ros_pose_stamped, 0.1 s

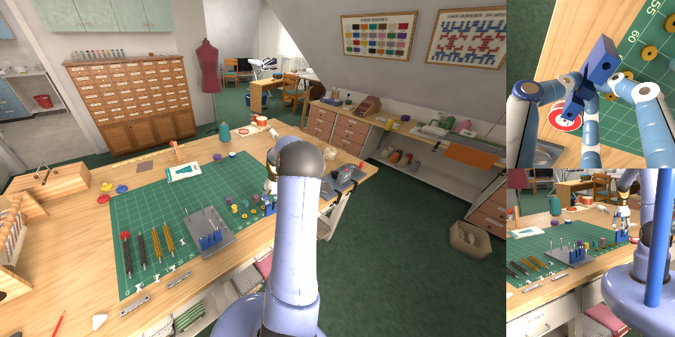R 463 -277 118, -3 0 -100, 100 1 -3, 13, tips 0 -18 147, 10 7 145, -11 7 145. Camera 15 105 749, 68 -42 -60, -52 -85 0
pose: {position: {x: 0.4634, y: -0.2774, z: 0.1183}, orientation: {x: -0.704, y: -0.710, z: 0.011, w: 0.009}}
gripper: {position: 0.0127}
thumb: {thumb_x: 0.0000, thumb_y: -0.0175, thumb_z: 0.1469}
index: {index_x: 0.0099, index_y: 0.0069, index_z: 0.1449}
middle: {middle_x: -0.0112, middle_y: 0.0074, middle_z: 0.1452}

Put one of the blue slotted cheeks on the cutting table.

pose: {position: {x: 0.4573, y: -0.2876, z: 0.0927}, orientation: {x: -0.706, y: -0.708, z: 0.012, w: 0.008}}
gripper: {position: 0.0000}
thumb: {thumb_x: 0.0010, thumb_y: 0.0043, thumb_z: 0.1349}
index: {index_x: -0.0002, index_y: -0.0091, index_z: 0.1357}
middle: {middle_x: -0.0048, middle_y: -0.0017, middle_z: 0.1408}
